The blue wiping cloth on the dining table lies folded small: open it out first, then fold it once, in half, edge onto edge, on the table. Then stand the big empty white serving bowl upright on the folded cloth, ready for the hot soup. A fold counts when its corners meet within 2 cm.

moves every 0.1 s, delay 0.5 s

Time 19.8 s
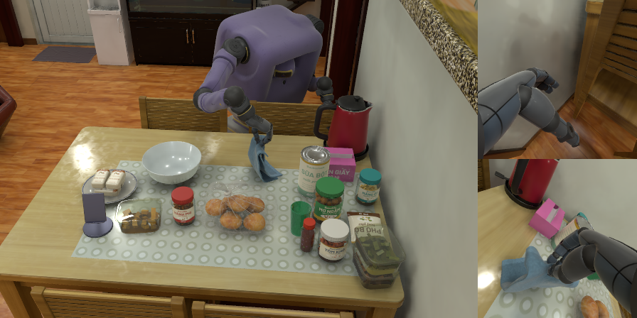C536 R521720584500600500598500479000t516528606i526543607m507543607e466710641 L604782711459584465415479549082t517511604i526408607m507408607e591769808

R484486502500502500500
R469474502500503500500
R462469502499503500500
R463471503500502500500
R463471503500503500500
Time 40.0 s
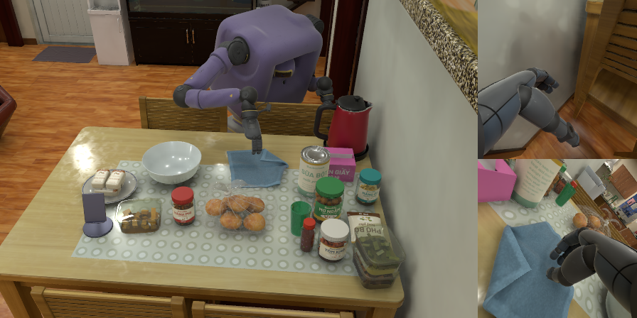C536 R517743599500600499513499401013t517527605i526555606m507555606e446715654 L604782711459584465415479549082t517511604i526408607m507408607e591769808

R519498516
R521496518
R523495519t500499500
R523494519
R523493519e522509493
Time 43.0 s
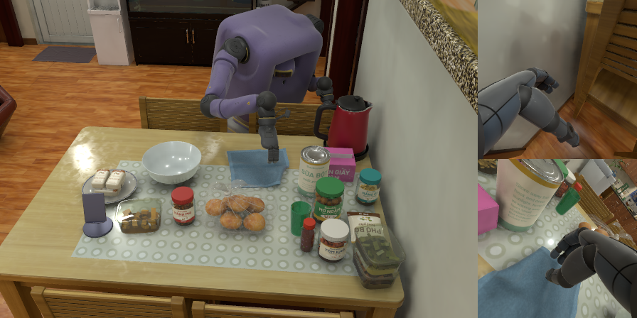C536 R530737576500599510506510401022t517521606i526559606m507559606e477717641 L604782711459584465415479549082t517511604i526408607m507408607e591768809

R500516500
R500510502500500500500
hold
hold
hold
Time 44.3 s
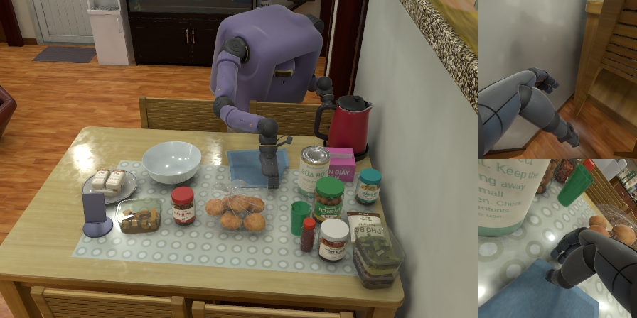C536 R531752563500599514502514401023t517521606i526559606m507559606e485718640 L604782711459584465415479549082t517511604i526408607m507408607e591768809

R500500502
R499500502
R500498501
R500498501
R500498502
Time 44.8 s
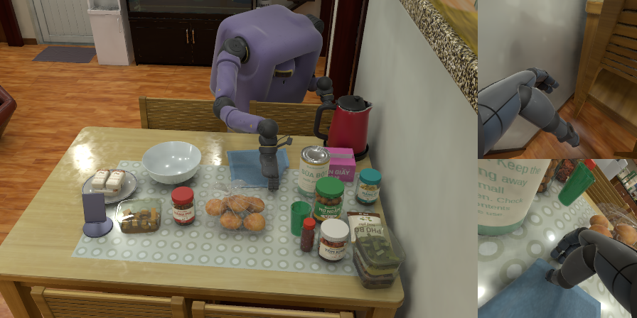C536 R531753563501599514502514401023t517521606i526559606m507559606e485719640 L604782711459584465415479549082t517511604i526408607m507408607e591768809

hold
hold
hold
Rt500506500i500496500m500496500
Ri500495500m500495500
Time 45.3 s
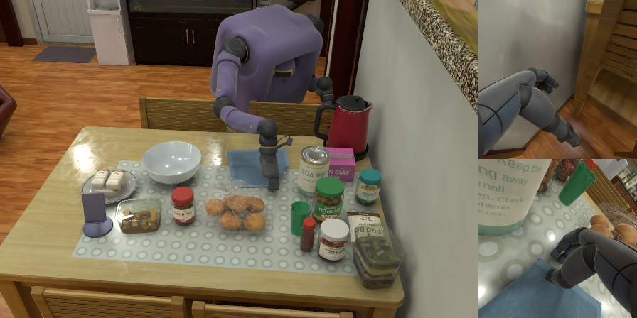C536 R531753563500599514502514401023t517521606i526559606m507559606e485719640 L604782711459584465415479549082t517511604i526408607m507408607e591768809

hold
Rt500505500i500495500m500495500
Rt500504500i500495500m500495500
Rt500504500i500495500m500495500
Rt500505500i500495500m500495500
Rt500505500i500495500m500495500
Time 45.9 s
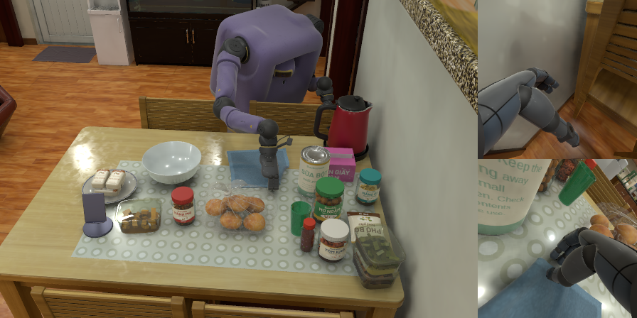C536 R531753563500599514502514401014t517526606i526555606m507555606e485719640 L604782711459584465415479549082t517511604i526408607m507408607e591768809

Rt500505500i500495500m500495500
Rt500506500i500495500m500495500
Rt500506500i500495500m500495500
Rt500506500i500495500m500495500
Rt500506498i500497499m500498499
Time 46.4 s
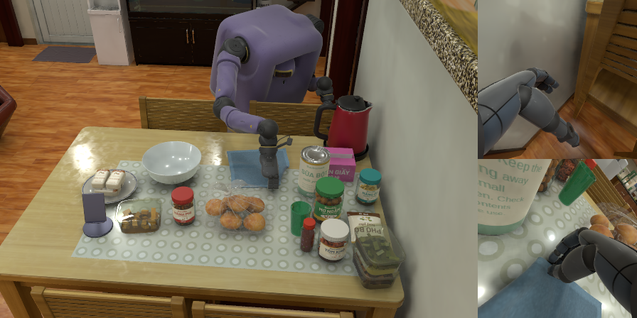C536 R531753563500599514502514401002t517531606i526549606m507549606e485719640 L604782711459584465415479549082t517511604i526408607m507408607e591768809

Rt502518493i500488494m500492496
Rt503529487i500482489m500488494
Rt504531485i500480488m500487494
hold
hold
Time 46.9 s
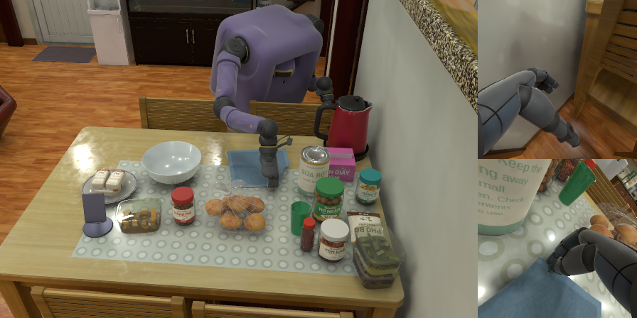C536 R531753563500599514502514401000t517535607i526543607m507543607e485719640 L604782711459584465415479549082t517511604i526408607m507408607e591768809

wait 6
R499497502
R499490504
R498481507
R498476508500499501500
R498475509
R499476508
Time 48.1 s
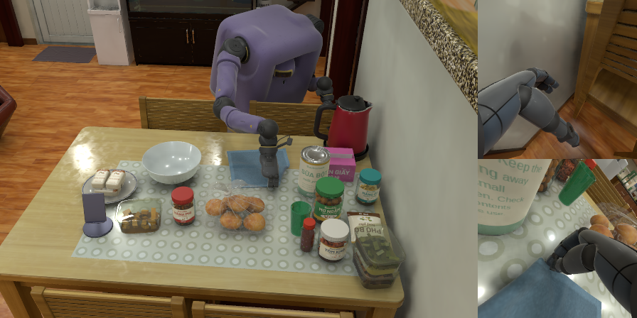C536 R531753563500599514502514401000t517539606i526541607m507541607e485719640 L604782711459584465415479549082t517511604i526408607m507408607e591768809

R499477508
R499484506
Rt500498500i500503500m500503500
hold
Rt500498499i500503500m500503500
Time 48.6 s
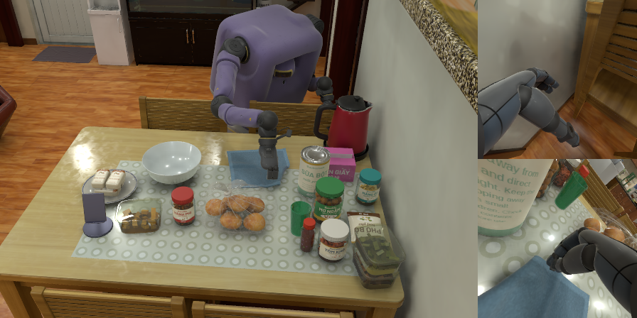C536 R530744566499599514503514401000t517539606i526541607m507541607e482716640 L604782711459584465415479549082t517511604i526408607m507408607e591768809

hold
Rt500501499i500500499
Rt500503499i500498499m500499500
Rt500504499
Rm500499500
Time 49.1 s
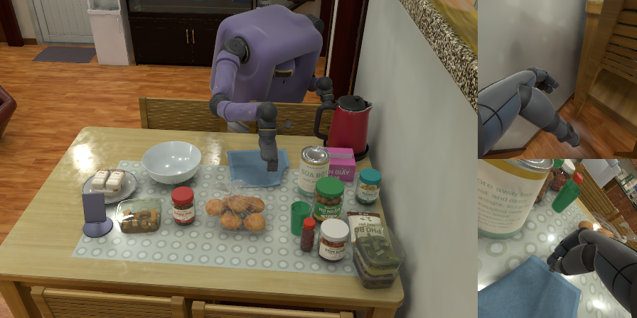C536 R529739568499599514503514401000t517536606i526544607m507544607e482715639 L604782711459584465415479549082t517511604i526408607m507408607e591768809

Rt500503499
R492500504498500500500t500501499i500500499m500501500
R476505509495499499500t500493500i500508500m500508500
R463510514493498499500t500483501i500516501m500516501
R458511516493498499500t500480500i500519500m500518500
R463511514494499499500i500514500m500514500
R471513511495499500500
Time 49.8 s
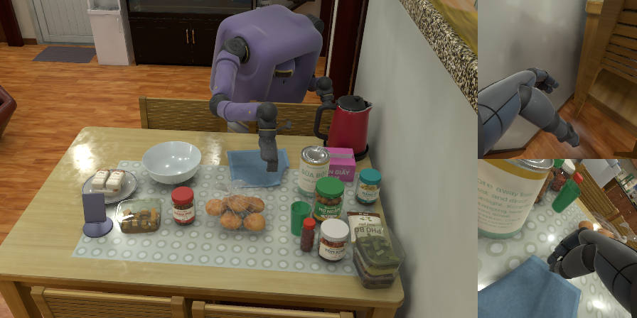C536 R528739568499599513503513401000t517536605i526544607m507544607e480716640 L604782711459584465415479549082t517511604i526408607m507408607e591768809

R481516509t500497500
R488518507
R493514504e492499505
R497506502
hold
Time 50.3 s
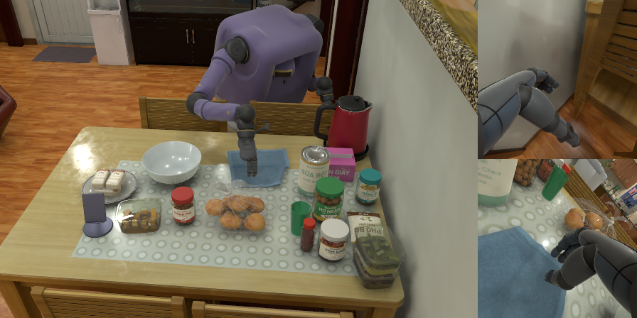C536 R510745574500600501505501400030t517518605i526563607m507563607e458718648 L604782711459584465415479549082t517511604i526408607m507408607e591768809

hold
hold
hold
hold
hold
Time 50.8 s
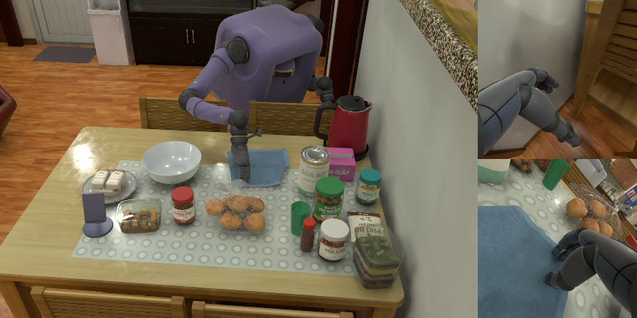C536 R506752576500600501506501400033t517516606i526565607m507565607e450717652 L604782711459584465415479549082t517511604i526408607m507408607e591768809

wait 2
R501499501
hold
R500500501
R496500502
R489501502
R483501502
R481500503
R481500504500500500500
R481501503
R481500503i500500499m500500499
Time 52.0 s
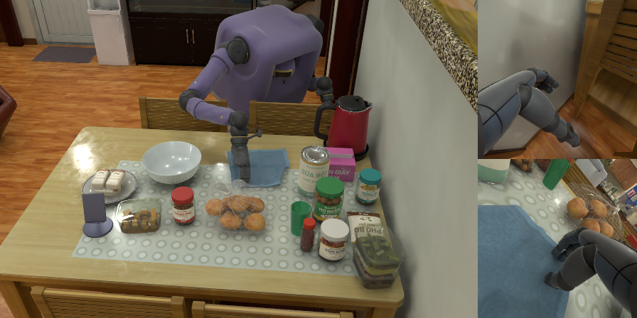C536 R505753576500600500506500400033t517516606i526565607m507565607e448716652 L604782711459584465415479549082t517511604i526408607m507408607e591768809

R480500503
R484500503
R492500502
Ri500501500
Rm500501501
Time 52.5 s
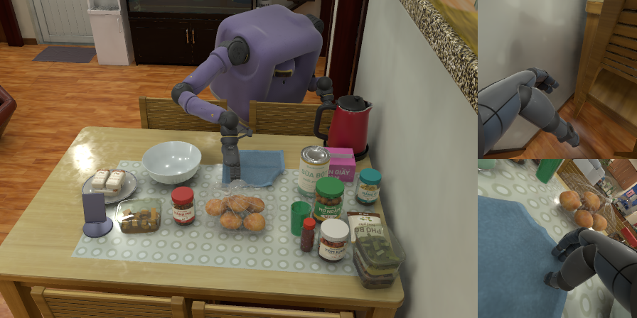C536 R496753577500600500506500400033t517516606i526564607m507564607e441708656 L604782711459584465415479549082t517511604i526408607m507408607e591768809

R499500502i500501501
hold
hold
R503489500500502500500t499497500i500503501m500503501
R508479498500504500500t499496500
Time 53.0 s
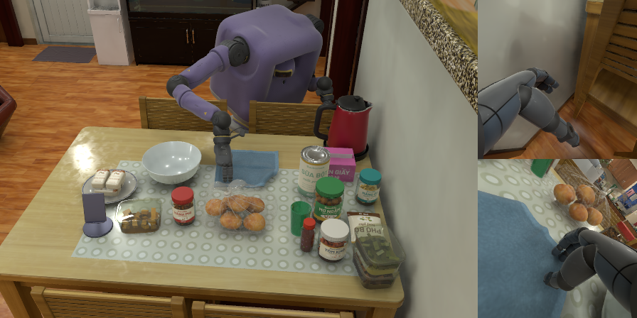C536 R491753577500600500506500400033t517516606i526565606m507565606e438704657 L604782711459584465415479549082t517511604i526408607m507408607e591768809

R519480493500504500500t499497500i500502500m500502500
R529488488502504500500t500499500
R537495485503504500500
R538498485502503501500
R532501488501502501500
R524506492501502500500
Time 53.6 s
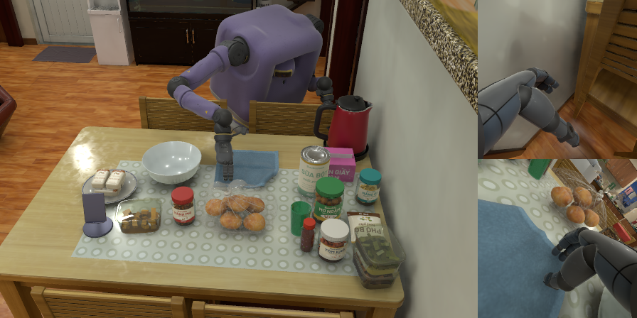C536 R493748576500600500502500400038t517513606i526567607m507567607e442709654 L604782711459584465415479549082t517511604i526408607m507408607e591768808

R515511496
R508514498
R503508500
hold
R500498502
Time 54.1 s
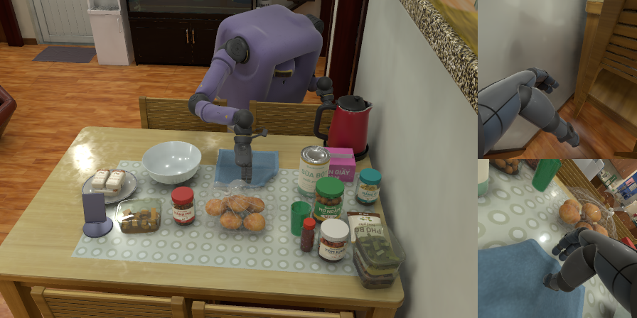C536 R510748568500600505496505400039t517513606i526567607m507567607e464720645 L604782711459584465415479549082t517511604i526408607m507408607e591768809

hold
hold
hold
hold
R499499501
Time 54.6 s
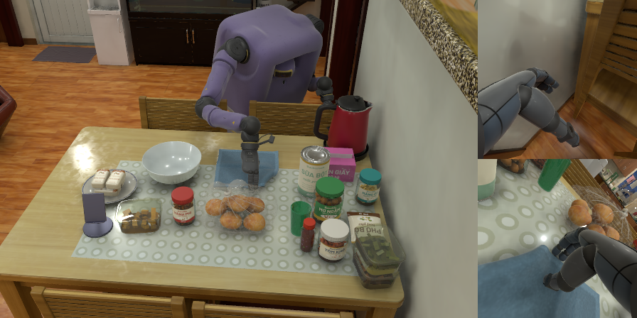C536 R514753567500600505496505400039t517513606i526567607m507567607e467722645 L604782711459584465415479549082t517511604i526408607m507408607e591768809

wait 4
R500499502
R500500502
R500501501
R500501501
R500501502
hold
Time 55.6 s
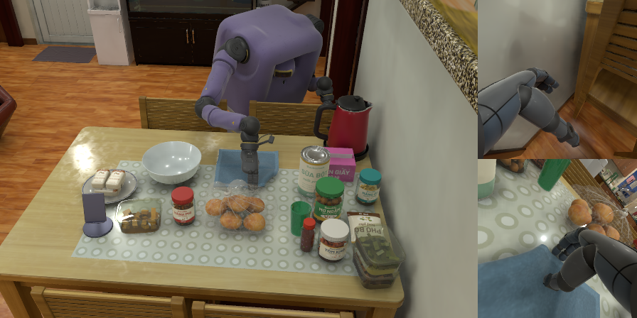C536 R514753567500600505495505400039t517513606i526567607m507567607e466722645 L604782711459584465415479549082t517511604i526408607m507408607e591768809

Rt500501500
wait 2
Rt500505500i500495500m500495500
hold
Rt500505500i500495500m500495500
R500501502t500505500i500495500m500495500
Ri500495500m500495500
Rt500505500i500495500m500495500
Rt500505500i500495500m500495500
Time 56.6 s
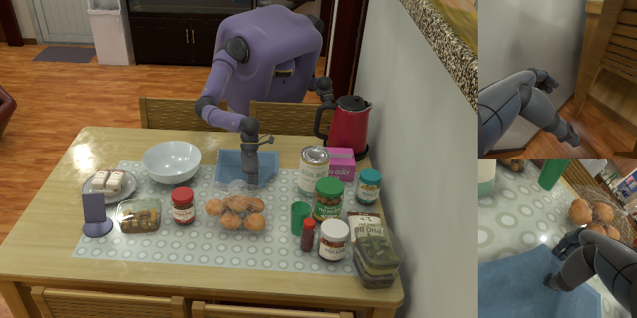C536 R513753567500600505495505400035t517515606i526565607m507565607e466722646 L604782711459584465415479549082t517511604i526408607m507408607e591768809

Rt500505500i500495500m500495500
Rt500506500i500495500m500495500
Rt500506500i500495500m500495500
Rt500507499i500495500m500495500
Rt500508499i500495500m500495500
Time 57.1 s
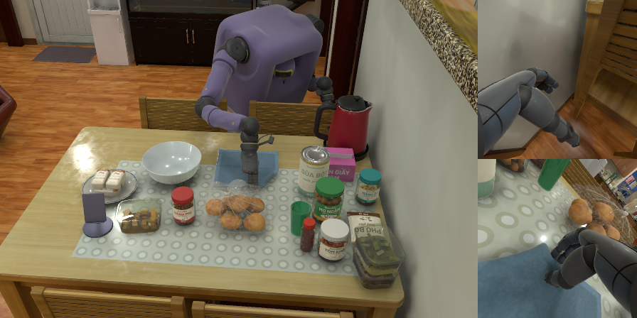C536 R513753567500600505495505400023t517520606i526558607m507558607e466722646 L604782711459584465415479549082t517511604i526408607m507408607e591768809

Rt500508499i500495500m500495500
R500501501i500495500m500495500
Rt501506500i500495500m500495500
Rt501501500i500494500m500494500
Ri500494499m500494499
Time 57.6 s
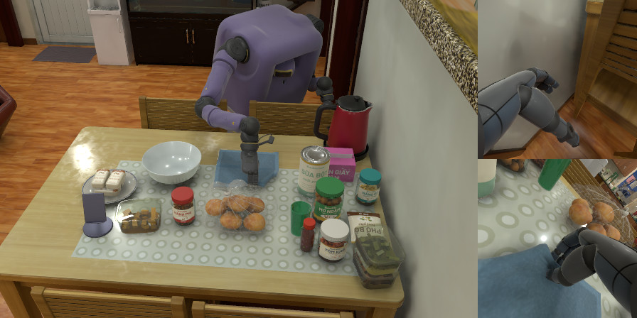C536 R513753567500600505495505400011t516525606i526551607m507551607e466722646 L604782711459584465415479549082t517511604i526408607m507408607e591768809

Rt501509498i500495498m500497499
Rt502520494i500489494m500494497
Rt504530488i500484490m500491495
Rt504532486i500481488m500489494
hold
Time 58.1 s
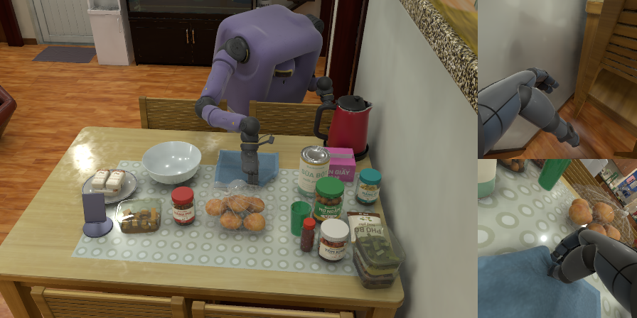C536 R514753567500600505495505400003t516528607i526546607m507546607e467722646 L604782711459584465415479549082t517511604i526408607m507408607e591768809

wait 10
R500494502
R500481504
R500470506500500500500
R500465507
R501473506
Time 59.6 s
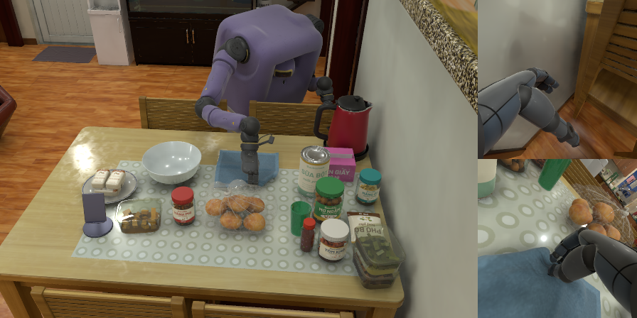C536 R514753567500600505496505400000t516529606i526544607m507544607e467722646 L604782711459584465415479549082t517511604i526408607m507408607e591768809

R500486504
hold
R500498501
hold
hold
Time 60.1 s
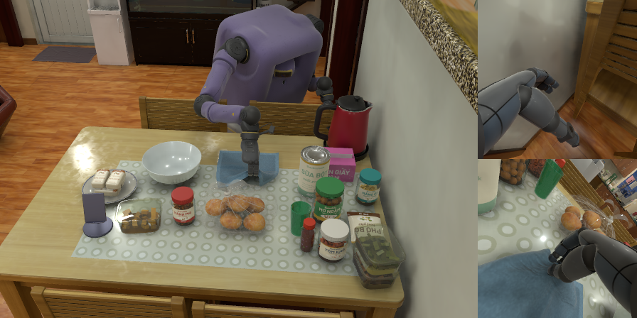C536 R514742569500600505496505400000t516529606i526544607m507544607e466719644 L604782711459584465415479549082t517511604i526408607m507408607e591768809

hold
hold
hold
hold
hold
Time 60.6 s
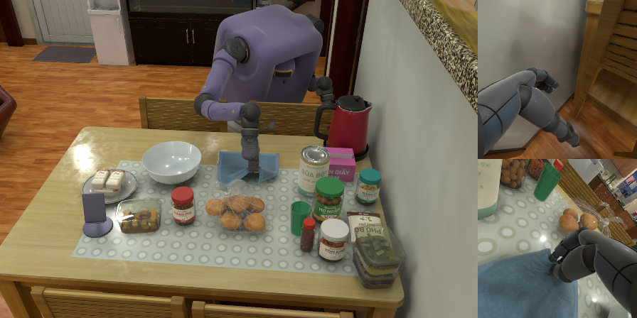C536 R514740569500600506496506400000t516529606i526544607m507544607e466718644 L604782711459584465415479549082t517511604i526408607m507408607e591768809

R500494502500500494500
R500489502499500488500
R500487502499501486500
R501488502499501486500
R501488501499500486500
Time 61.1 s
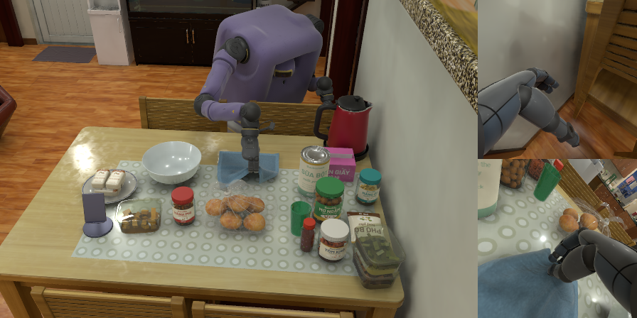C536 R514740569500600506496506400000t516529606i526544607m507544607e466718644 L604782711459584465415479549082t517511604i526408607m507408607e591768809

R501489501499500487500
R500492502500500492500
Rm500489494
hold
hold
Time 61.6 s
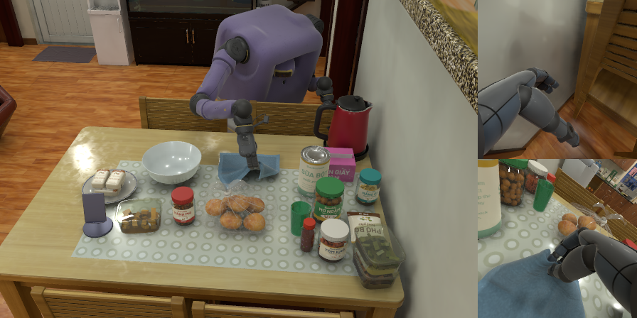C536 R515735569524597504496505400000t516530606i526544607m507544607e460718647 L604782711459584465415479549082t517511604i526408607m507408607e591768809

R500498501
hold
R501499501495499500500
R502499501489497500500
R501499502485496500500
R502499502484496500500
R502499501484495499500
R502499501485495499500
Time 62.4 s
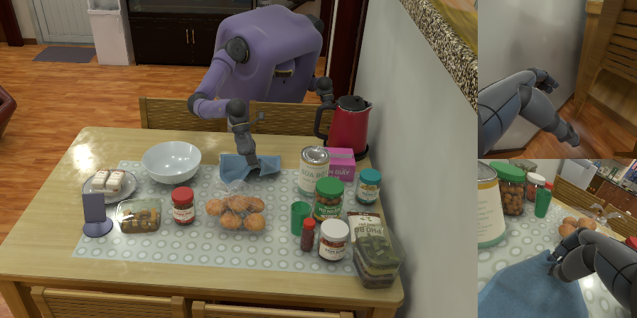C536 R515733569531595503497505400000t516530606i526544607m507544607e458719648 L604782711459584465415479549082t517511604i526408607m507408607e591768809

R502500502485495500500
R502500502484495500500t504530486
R502499501484496500500
R502499501484496500500
R502500502488497500500
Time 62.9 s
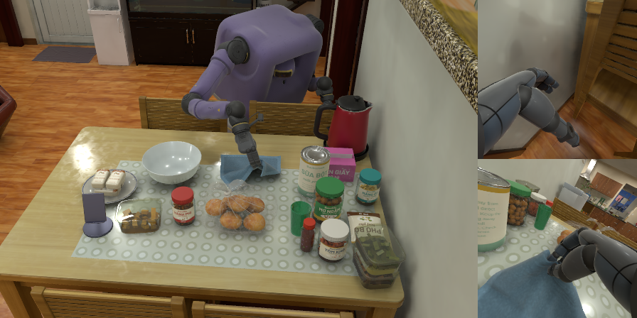C536 R516733569532592480505477403000t516530606i526544607m507544607e450722654 L604782711459584465415479549082t517511604i526408607m507408607e591768809

hold
hold
hold
hold
hold
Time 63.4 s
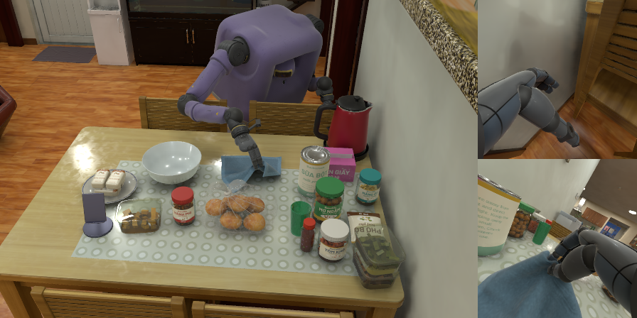C536 R518734568535583457513450414000t517530606i526544607m507544607e447727659 L604782711459584465415479549082t517511604i526408607m507408607e591768809

hold
R499503497506501502500
R497509494512503505500
R497511493514504506500
R497511493514505506500
R497510495514504506500
R496510498513504506500
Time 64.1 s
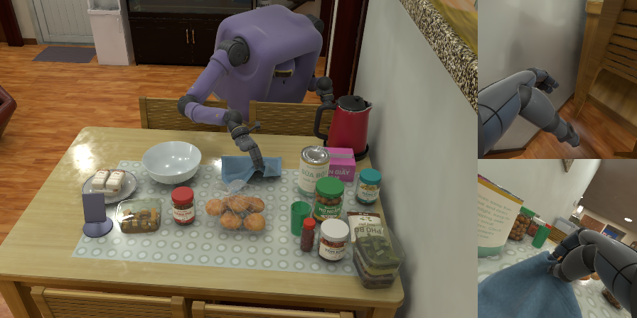C536 R518735568534584458513452413000t517530606i526544607m507544607e448726658 L604782711459584465415479549082t517511604i526408607m507408607e591768809

R496509501510503505500e510496492
R496509505506502503500
R494507508504502503500
R495507510503501503500
R495506511503501503500
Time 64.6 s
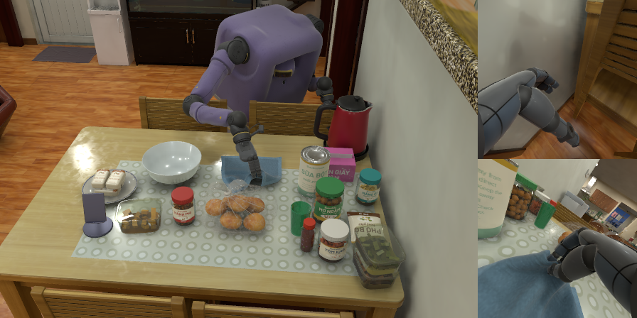C536 R515742564521596480510477403000t517530606i526544607m507544607e455723651 L604782711459584465415479549082t517511604i526408607m507408607e591768809

R495506511503502502500
R495504511502503502500
R495504511502502503500
R496502508501501502500
R498500504
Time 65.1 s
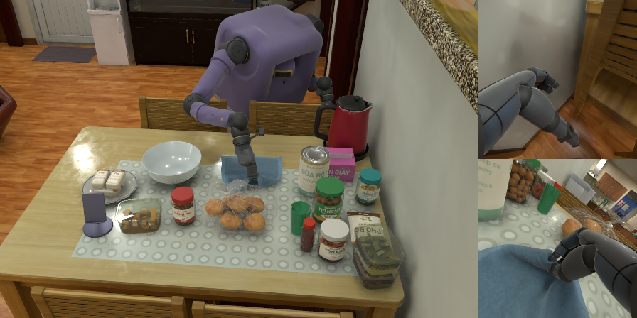C536 R513748568515598488508487401000t516530606i526544607m507544607e454722652 L604782711459584465415479549082t517511604i526408607m507408607e591769809

hold
hold
hold
Rt503526488i500485490m500492495
Rt502511495i500499496m500503498
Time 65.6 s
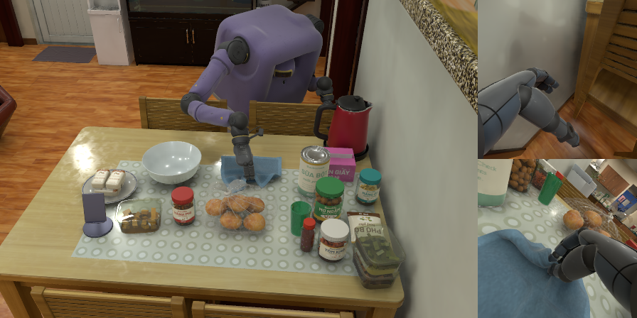C536 R510750572511599490505489401000t516530606i526544607m507544607e451721653 L604782711459584465415479549082t517511604i526408607m507408607e591769809

Rt501494499i500513499m500513500
Rt500489500i500516500m500515500
Rt500486500i500516500m500515500
Rt500491500i500508500m500508500
Rt500496500m500502500
Ri500499500
Ri500499500
Rt500501500
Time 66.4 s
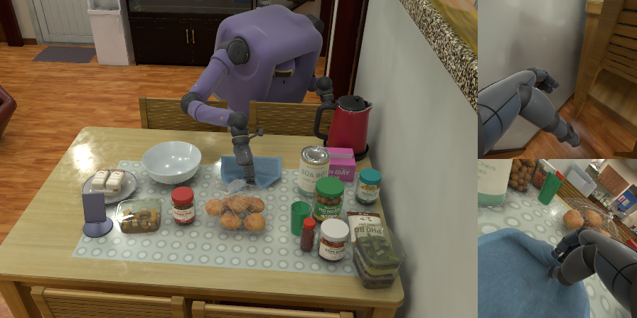C536 R510750572511599490505490401021t517523605i526559607m507559607e451721653 L604782711459584465415479549082t517511604i526408607m507408607e591769809

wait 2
R500490501501501501500
R501478502503502503500
R502472504504502505500
R502473508504502505500
R502479516503503504500
R502487527501503502500
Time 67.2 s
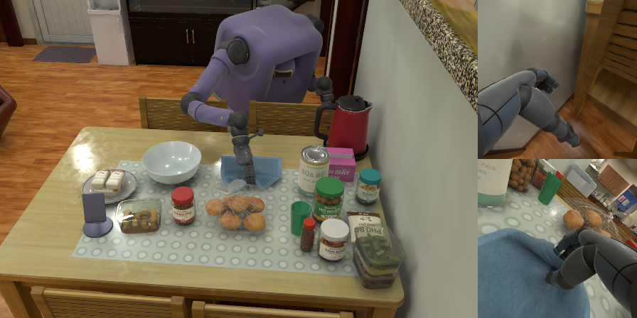C536 R510749572511599491505490401026t517519605i526561606m507561606e452721652 L604782711459584465415479549082t517511604i526408607m507408607e591769809

R503494535500503501500
R504499541499503502500
R505501543499503502500
R505501544500503501500
R503500533500502501500
